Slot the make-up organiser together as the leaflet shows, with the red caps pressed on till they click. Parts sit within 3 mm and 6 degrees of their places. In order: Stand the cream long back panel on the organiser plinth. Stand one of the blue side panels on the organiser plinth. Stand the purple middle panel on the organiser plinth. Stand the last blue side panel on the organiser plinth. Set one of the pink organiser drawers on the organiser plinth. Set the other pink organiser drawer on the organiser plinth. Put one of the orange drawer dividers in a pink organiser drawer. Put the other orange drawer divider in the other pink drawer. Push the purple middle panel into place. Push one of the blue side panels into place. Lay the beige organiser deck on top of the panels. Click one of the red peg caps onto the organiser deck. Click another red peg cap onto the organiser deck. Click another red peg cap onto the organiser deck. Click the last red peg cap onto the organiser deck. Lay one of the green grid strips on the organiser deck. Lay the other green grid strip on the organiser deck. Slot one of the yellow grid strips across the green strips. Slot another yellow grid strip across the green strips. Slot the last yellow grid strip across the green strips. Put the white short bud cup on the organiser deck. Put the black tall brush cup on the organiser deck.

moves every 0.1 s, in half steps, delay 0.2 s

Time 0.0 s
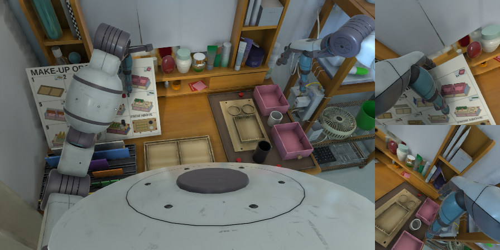C553 R596652422501600500470500595119t521487652i530630654m506630655e674600306 L449666429500600499530499405119t521513652i530370654m506370654e419682324

hold
R500496500 L500496500
R500488500e502498500 L500486500e510492500
R500476500e502496502 L500474500e516484499
R500464500e502492502 L502464500e516472499
R500458498e502486502 L500456498e514464500
R500446500e502474500 L500446500e514456502
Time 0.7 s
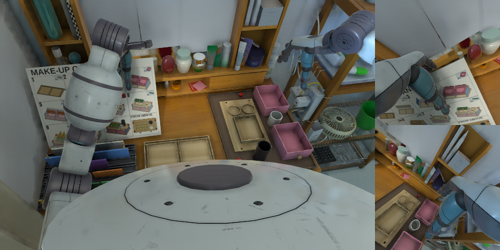C553 R596647422500600500470500595119t521487652i530630654m506630655e675599307 L449661429500600499530499405119t521513652i530370654m506370654e421679325

R500444500502500500500e500458498 L500444500502500500500e512454502
R500452500e499448496 L500452500e510458498
R500456500e499444496 L498456500500500502500e510458498
R500456500e497440496 L498456500e510456498
R500454500e497436496 L500454500e508454497
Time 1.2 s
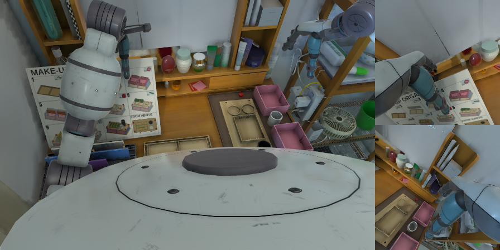C553 R596635422501600501470500595119t521487652i530630654m506630655e675591306 L449648429500600500530500405119t521513652i530370654m506370654e424670325

R500454500e497436494 L502452500e508454497
R500456500e497438494 L500454500e508454497
R500458500e497440494 L500458500e507456495
R498460500e499440494 L500460500502500500500e507458491
R500458500e497436494 L500458500e509454491
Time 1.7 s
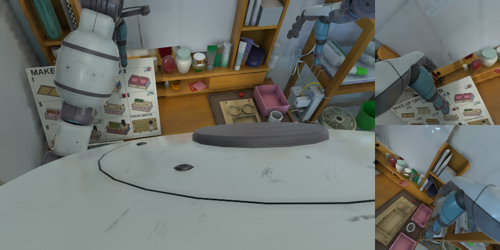C553 R596622422501600501470500595119t521487652i530630654m506630655e674571305 L449635429500600500530500405119t521513652i530370654m506370654e426655324

R500454500502500502500e497430492 L500454500e509448491
R500452500e497424492 L500450500e509444491
R500454498e495424495 L500450500e511444490
R500454498e493424495 L500454500e510446488
R500460500e491426495 L500460500e510450486
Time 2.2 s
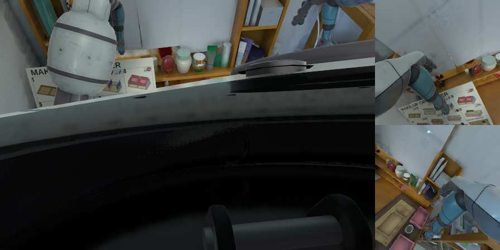C553 R596611422500600501470499595119t521487652i530630654m506630655e673556304 L449623429500600501530501405119t521513652i530370654m506370654e428644322

R500462500e491428497 L500464498e512452484
R500464500500500500500e489426498 L500466500e515450481
R500470500e486422500 L502474500500500500500e517450477
R500484500498500500500e484430503 L502488500498500500500e516458475
R498500502e489460506 L500504500e514480484
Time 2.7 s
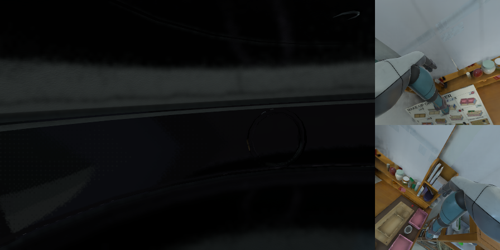C553 R596599422500600501470499595119t521487652i530630654m506630655e670531303 L449612429500600500530500405119t521513652i530370654m506370654e432627317

R498510502498500498500e495490507 L498514500498500500500e509502492
Re500504502 L498514502
hold
L500484500502500500500
R501496496
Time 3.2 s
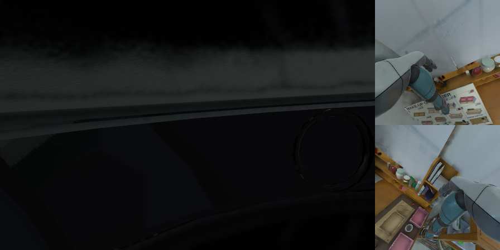C553 R596600422501600499470501595119t521486652i530630654m506630655e668526304 L449614430500600499530499405119t521513652i530370654m506370654e434625315

R493498495
R474498488
R450498478
R423498464
R406496455
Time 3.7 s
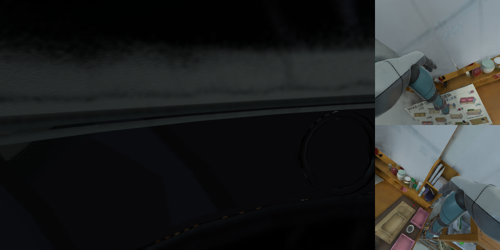C553 R593600420501600499470501595119t521486652i530630654m506630655e667525305 L449614429500600499530499405119t521513652i530370654m506370654e434625315

R399498450
R399498450
R399498452
R399500452498498502500
R399500452
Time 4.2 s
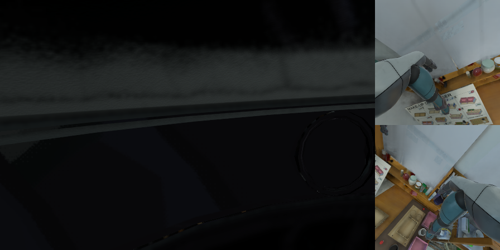C553 R568600408501600500470500595119t521486652i530630654m506630655e659513310 L449614429500600499530499405119t521513652i530370654m506370654e434625315

R399500452
R399498450
R399498450 L500498500
R401500451
R403500453
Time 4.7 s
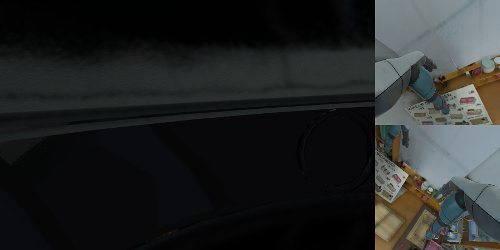C553 R541600395501600500470500595119t521486652i530630654m506630655e644501319 L449614429500600499530499405119t521513652i530370654m506370654e434625315

R409500454e444494542
R423500462e462516543
R447502472e479524536
R467498485e492520524
R487498494e500516512 L502496500
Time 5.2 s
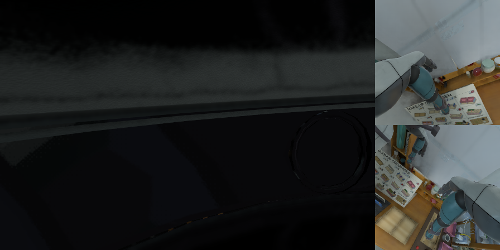C553 R517600383501600500470500595119t521486652i530630654m506630655e626497331 L449614429500600499530499405119t521513652i530370654m506370654e434625315

hold
hold
hold
R500498498498500500500
hold
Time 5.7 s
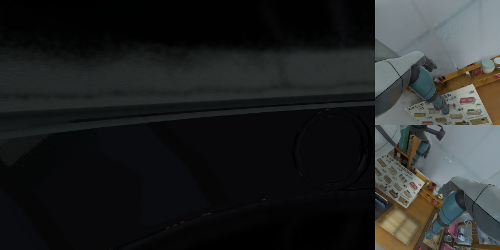C553 R515600383501600500470500595119t521486652i530630654m506630655e626499333 L449613429500600499530499405119t521513652i530370654m506370654e434626315

B500499500
R500500502 B499496500
B498493501
B497489502
B497486502
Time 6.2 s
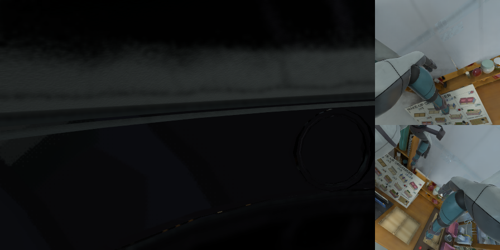C553 R516600383501600499470501595119t521486652i530630654m506630655e627499333 L450614429500600499530499405119t521513652i530370654m506370654e435625315

B496483502
R502500500 B495480503
B494477503
B494474503
B494472504
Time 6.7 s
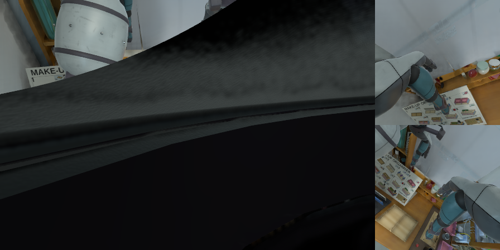C553 R523600383501600499469501595119t521486652i530630654m506630655e634499334 L457614429500600499531499405119t521513652i530370654m506370654e442625315

B493469504
B492467504
B492466505
B491464505
B491463505
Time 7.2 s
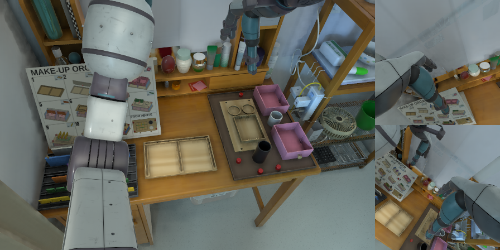C553 R538600385501600499467501595119t521486652i530630654m506630655e648499337 L471614430500600499532499405119t521513652i530370654m506370654e457625315

B491462505
B491461505
B490460505
B490459506
B491459506
